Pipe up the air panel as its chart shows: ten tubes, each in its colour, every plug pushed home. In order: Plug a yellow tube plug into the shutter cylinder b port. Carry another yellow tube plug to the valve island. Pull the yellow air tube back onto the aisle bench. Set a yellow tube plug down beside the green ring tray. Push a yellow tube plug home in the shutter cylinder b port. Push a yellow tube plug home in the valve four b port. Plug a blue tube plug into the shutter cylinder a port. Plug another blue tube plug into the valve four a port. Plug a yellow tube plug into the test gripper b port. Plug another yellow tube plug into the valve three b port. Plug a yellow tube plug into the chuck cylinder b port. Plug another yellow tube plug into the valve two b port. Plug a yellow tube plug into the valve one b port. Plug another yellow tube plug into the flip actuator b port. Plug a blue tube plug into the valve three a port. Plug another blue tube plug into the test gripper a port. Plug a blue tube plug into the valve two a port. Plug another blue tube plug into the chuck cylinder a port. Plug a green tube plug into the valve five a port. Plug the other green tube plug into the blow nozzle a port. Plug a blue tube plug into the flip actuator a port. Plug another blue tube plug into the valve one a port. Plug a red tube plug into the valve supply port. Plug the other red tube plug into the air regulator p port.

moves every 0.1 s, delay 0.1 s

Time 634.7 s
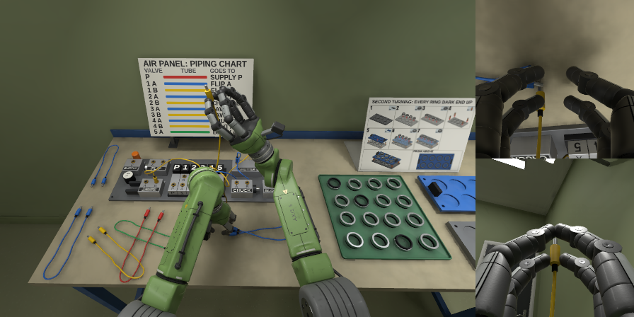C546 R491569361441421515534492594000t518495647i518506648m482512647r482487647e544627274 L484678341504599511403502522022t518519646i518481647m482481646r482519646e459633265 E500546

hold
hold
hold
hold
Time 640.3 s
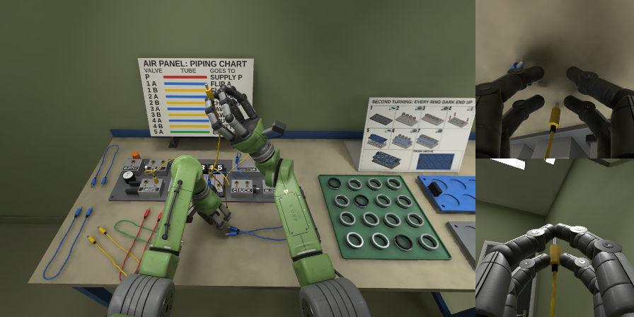C546 R492568361441421515534492594000t518495647i518506648m482512647r482487647e544627274 L481681350526597495423524559022t518519646i518481647m482481646r482519646e457631278 E500546

L499500508502507497500
L503500509
L506500509500501500500
L509500508
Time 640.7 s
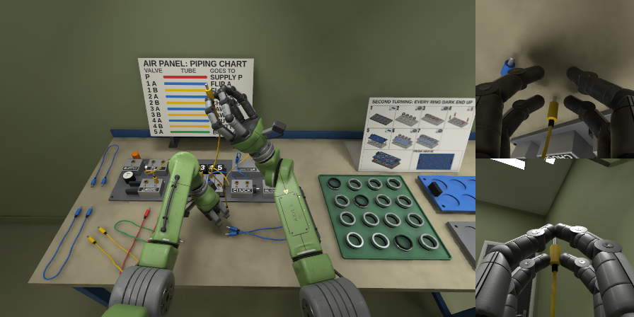C546 R492568361441421515535492594000t518495647i518506648m482512647r482487647e545627274 L481681354529596494430525567022t518519646i518481647m482481646r482519646e457630282 E500546

L509500507
L508500506
L506499505
L504500503
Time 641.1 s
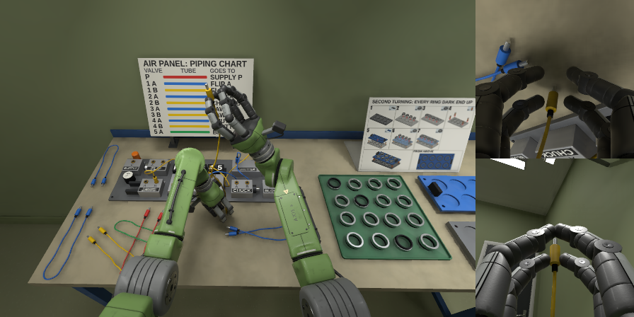C546 R492568361441421515535492594000t518495647i518506648m482512647r482487647e544627274 L484682357529596493431525567022t518519646i518481647m482481646r482519646e458629286 E500546

hold
hold
hold
L501498498
L502498496t500498500i500503500m500502500r500498500
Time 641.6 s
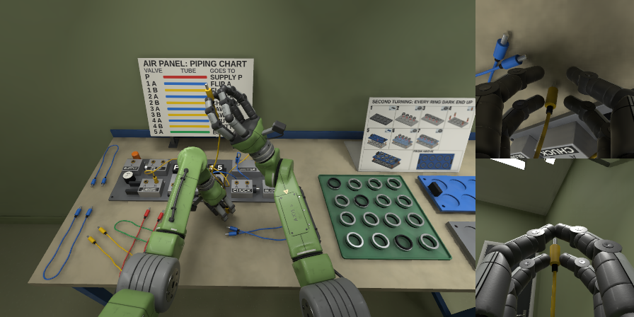C546 R492568361441421515534492594000t518495647i518506648m482512647r482487647e544627274 L485682358529596494430525567022t518519646i518481647m482481646r482519646e459628287 E500546

Lt500495500i500505500m500504500r500496500
Li500505500r500495500
Lt500495500i500505500m500504500r500495500
Lt500495500i500505500m500504500r500495500
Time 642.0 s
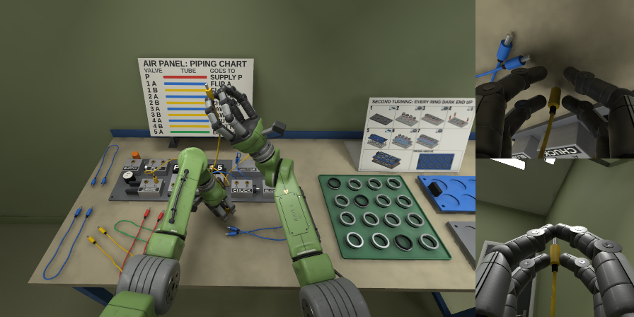C546 R492568361441421515534492594000t518495647i518506648m482512647r482487647e544627274 L486682358529596494430525567014t518515646i518485647m482484646r482515646e459629286 E500546

Lt500495500i500505500m500504500r500495500
Lt500495500i500505500m500504500r500495500
Lt500495500i500505500m500499500r500501500
L500499499t500495500i500505500r500501499
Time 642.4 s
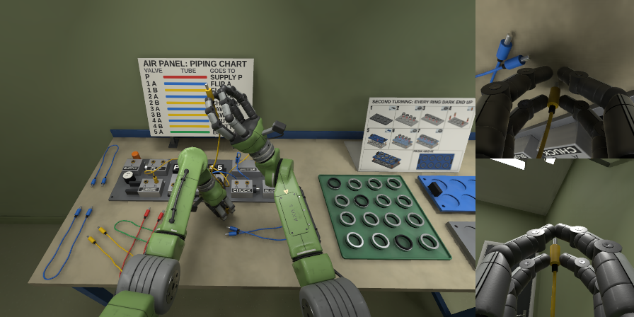C546 R492568361441421515534492594000t518495647i518506648m482512647r482487647e544627274 L486681358529596494430525567002t518509646i518491647m482486647r482512647e459628286 E500546

Lt500499499i500504498m500505498r500494498
Lt500498498i500506497m500509498r500490497
Lm500508498
Lt500496498i500506497m500509497r500491497
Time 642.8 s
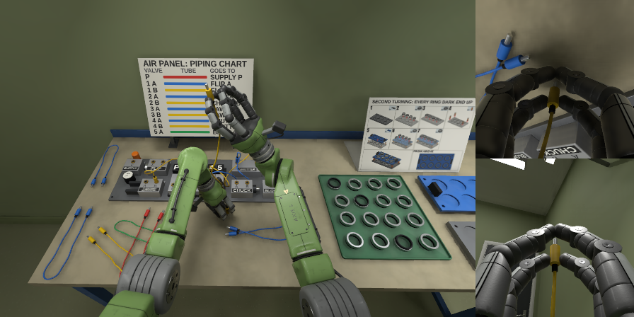C546 R492568361441421515534492594000t518495647i518506648m482512647r482487647e544627274 L486681358529596494430525567000t518507646i518494646m482487646r482511647e459628286 E500546

hold
hold
hold
R501501499501501497500
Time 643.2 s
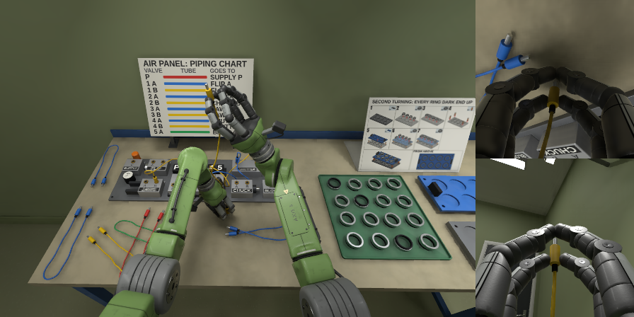C546 R492568361441421515534492594000t518495647i518506648m482512647r482487647e544627274 L486681358529596494430525567000t518507646i518494646m482487647r482510647e459628286 E500546

R501503500501503494500
R502504500501505491500
R502505501501506488500
R503506501501506486500 L500497499
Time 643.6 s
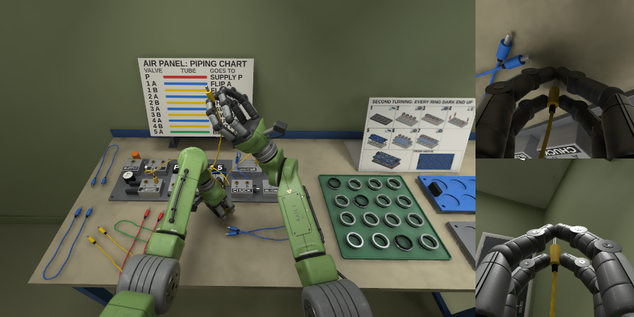C546 R492570361436425517537489592000t518495647i518506648m482512647r482487647e546626273 L486681358529596494430525567000t518507646i518494646m482487647r482510647e459628286 E500546

R503507502502506485500 L499494499
R503507502503507485500 L498493499
R502508502503507485500 L498493499
R502507502503507486500 L497492500
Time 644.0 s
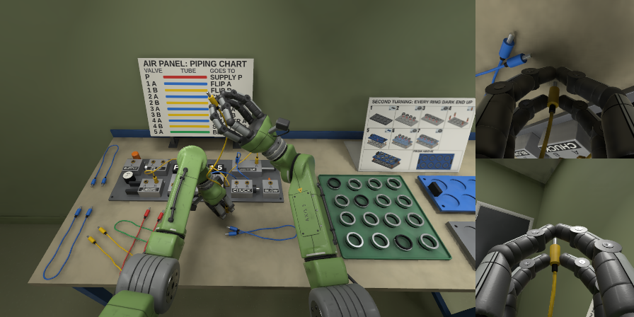C546 R492573363424439521542478588000t518495647i518506648m482512647r482487647e548625271 L485680358529596494431525567000t518507646i518494646m482487647r482510647e458628286 E500546

R502508502504506486500 L496491500
R503507502505506485500e504492500 L496489500
R503507503505506485500 L496489500e499498502
R503507502505506486500e503493500 L495488500501499500500
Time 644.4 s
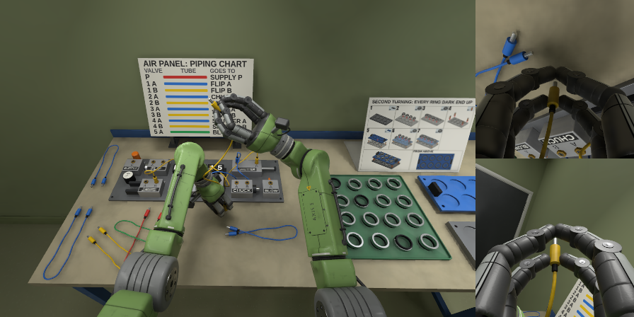C546 R493578365415455526544464582000t518495647i518506648m482512647r482487647e550624270 L484677358529596494430525567000t518507646i518494646m482487647r482510647e458627287 E500546

R503509503505506486500 L494490500
R503507502506506486500 L494487501502498501500
R503510503507506486500 L493491499502497501500
R503509503508505486500 L492490499502496501500
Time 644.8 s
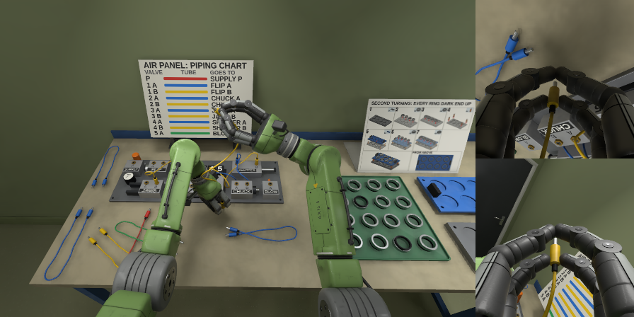C546 R494583366410470531542449575000t518495647i518506648m482512647r482487647e551623270 L482673359528596496429524566000t518507646i518494646m482487647r482510647e457626286 E500546

R503509503508505486500 L492490499502496501500
R503510503508505486500 L492491500503495501500e498504497
R504510503508505487500e501498501 L491492499503495501500
R504509502509504487500 L492493499503495501500
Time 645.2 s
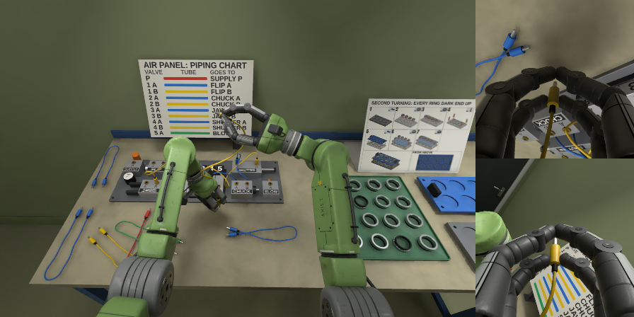C546 R495587368408485535536433565000t518495647i518506648m482512647r482487647e551622270 L478669359527596501425520563000t518507646i518494646m482487647r482510647e456626284 E500546

R504508502509504487500 L492492499503495501500
R504510503509504487500 L493494499503495502500
R504509503510504487500 L492494500503495502500
R504510503510503487500 L493494500503495501500
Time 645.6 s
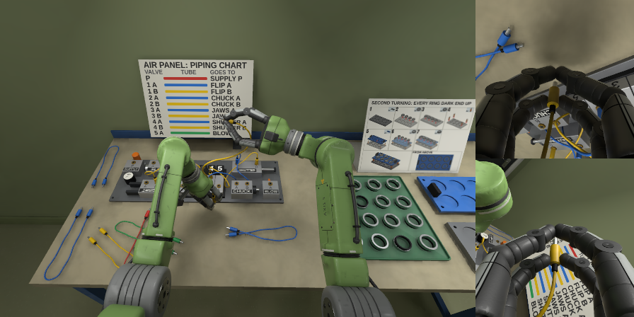C546 R496593370408497540526419553000t518495647i518506648m482512647r482487647e552621270 L475667359525597507420516558000t518507646i518494646m482487647r482510647e455627281 E500546

R504511504510503487500 L492495500503495501500
R504510504510503488500 L492494500503495501500
R504510503510503488500 L492494499503495501500
R504510502509503487500 L491494500503495502500
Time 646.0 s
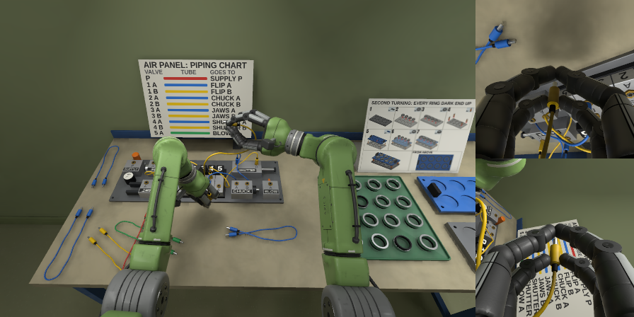C546 R498598373411509545510408538000t518495647i518506648m482512647r482487647e552622270 L471664359523596514415512552000t518507646i518494646m482487647r482510647e454628278 E500546

R504510502509502487500 L490494501503495502500
R504510503510502487500 L489495501502496501500
R505511504510502486500 L489495501502496501500
R505510504509502486500 L489495502502497501500
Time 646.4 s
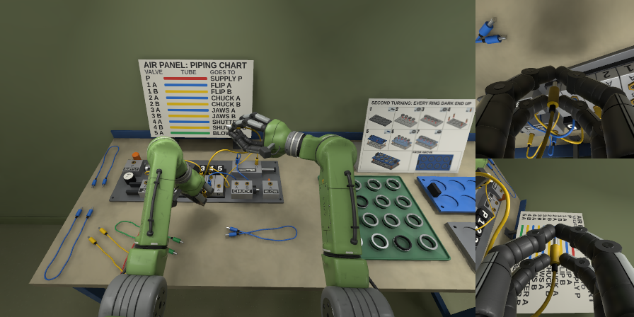C546 R500603374415518549493403525000t518495647i518506648m482512647r482487647e552623270 L467662360520596519412509546000t518507646i518494646m482487647r482510647e454629277 E500546

R505510504509501486500 L489495503502497501500
R504511503509501486500 L489495504
R505510503508501486500 L490496504
R505510504508501486500 L490496505
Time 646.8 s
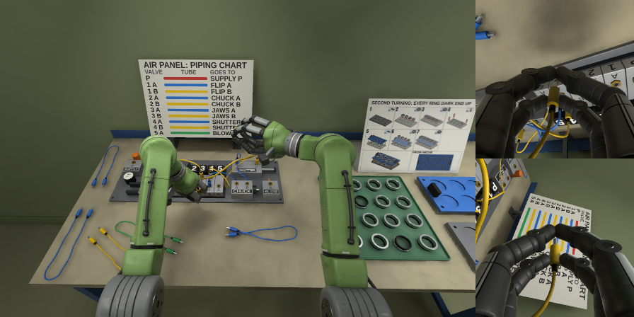C546 R502609376421529554474404512000t518495647i518506648m482512647r482487647e552624270 L463660362518596521410507543000t518507646i518494646m482487647r482510647e452628278 E500546

R505510505508500486500 L489497505
R505510505507500485500 L490497506
R505510504506500485500 L491497507
R504510504506500485500 L491498507
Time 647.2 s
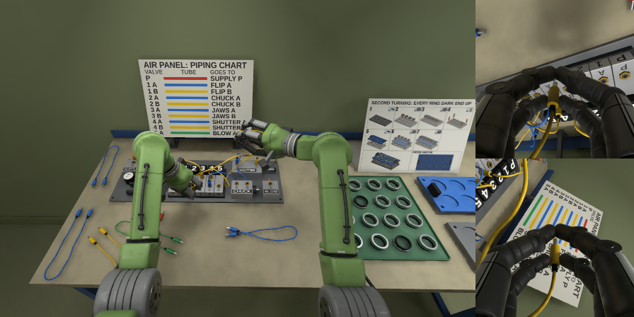C546 R504613379427537557457410503000t518495647i518506648m482512647r482487647e551624271 L459660364518596521410507544000t518507646i518494646m482487647r482510647e451627280 E500546

R504510504505499484500 L491498507
R505510505505499484500 L492498508
R505510505504499484500 L493497509
R505511505503499484500 L493498509
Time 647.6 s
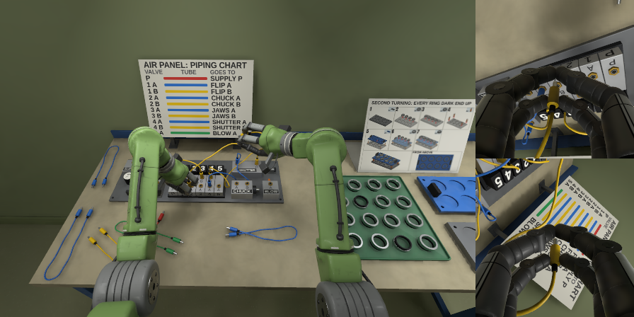C546 R507619381436548560438422496000t518495647i518506648m482512647r482487647e550623273 L455659368518596521410507544000t518507646i518494646m482487647r482510647e450626284 E500546

R505510506503498484500 L493498510
R505511506502498484500 L494498510
R505510506501499484500 L496499510
R505510506501499484500 L498499510
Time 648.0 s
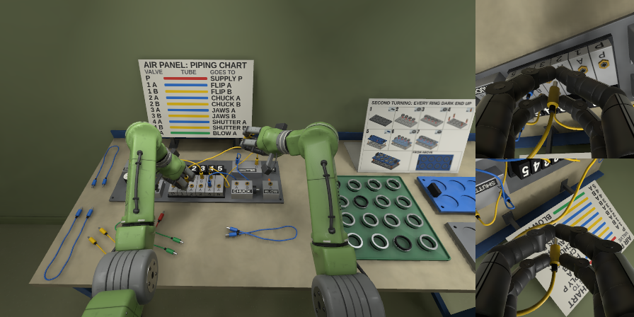C546 R510625385448561560420441491000t518495647i518506648m482512647r482487647e548622277 L452659373518596521410507544000t518507646i518494646m482487647r482510647e449623289 E500546

R505510506500498484500 L499499511
R505510506499497483500 L499500511
R505510507498497484500 L500501511
R506510507498497484500 L500502511
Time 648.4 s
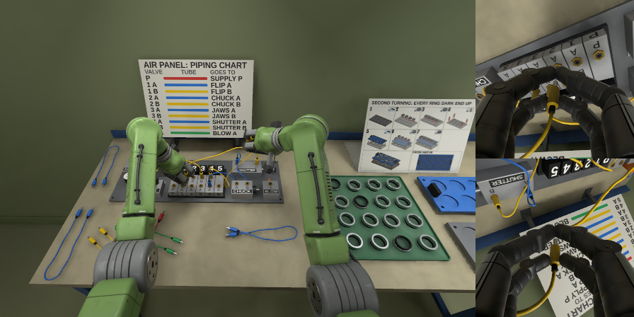C546 R512629387460570559410458488000t518495647i518506648m482512647r482487647e547620280 L452659377518596521410507544000t518507646i518494646m482487647r482510647e448622292 E500546

R506511507497497484500 L501502510
R506511507496497484500 L501501509
R506511508495497485500 L501502508e500500509
R506511508494496486500 L500502508
